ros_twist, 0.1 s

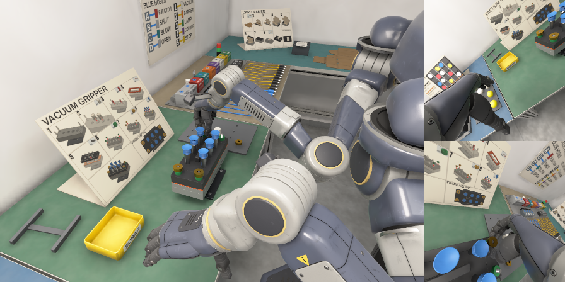R 528 -104 934, 0 0 -100, 79 -61 0, 22, tips 15 26 124, 23 63 126, 6 63 125, -10 40 66, -21 39 60. L 335 357 999, 0 0 -100, -100 0 0, 96, tips 15 12 123, 21 -106 124, 4 -106 125, -13 -107 122, -28 -104 102. Base. Camera 210 572 1411, 32 -75 -57, -92 -40 0

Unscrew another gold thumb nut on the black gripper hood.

right_twist: {linear: {x: -0.007, y: -0.001, z: 0.001}, angular: {x: 0.03, y: 0.04, z: 1.83}}
right_gripper: {position: 0.004}
right_thumb: {thumb_x: 0.001, thumb_y: 0.013, thumb_z: -0.005}
right_index: {index_x: 0.001, index_y: -0.012, index_z: -0.005}
right_middle: {middle_x: 0.000, middle_y: 0.000, middle_z: 0.000}
right_ring: {ring_x: 0.000, ring_y: 0.000, ring_z: -0.010}
right_little: {little_x: 0.000, little_y: 0.000, little_z: 0.000}
left_twist: {linear: {x: 0.000, y: 0.000, z: 0.000}, angular: {x: 0.00, y: 0.00, z: 0.00}}
left_gripper: {position: 0.096}
left_thumb: {thumb_x: 0.000, thumb_y: 0.000, thumb_z: 0.000}
left_index: {index_x: 0.000, index_y: 0.000, index_z: 0.000}
left_middle: {middle_x: 0.000, middle_y: 0.000, middle_z: 0.000}
left_ring: {ring_x: 0.000, ring_y: 0.000, ring_z: 0.000}
left_little: {little_x: 0.000, little_y: 0.000, little_z: 0.000}
cmd_vel: {linear: {x: 0.000, y: 0.000}, angular: {z: 0.00}}
